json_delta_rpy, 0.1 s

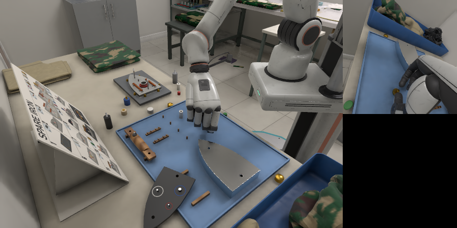R 405 293 23, 0 0 -100, -18 98 0, 7, tips 25 45 154, 25 86 156, 9 61 105, -14 57 94, -30 55 85. Base. Camera 475 902 551, 7 -79 -61, -100 -8 -2

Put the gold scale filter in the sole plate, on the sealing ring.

{"arm": {"position": {"x": -0.2, "y": 0.4, "z": -0.2}, "grip": 0.04, "thumb": {"thumb_x": -0.6, "thumb_y": 1.1, "thumb_z": -0.3}, "middle": {"middle_x": 0.1, "middle_y": 0.3, "middle_z": 1.0}}}
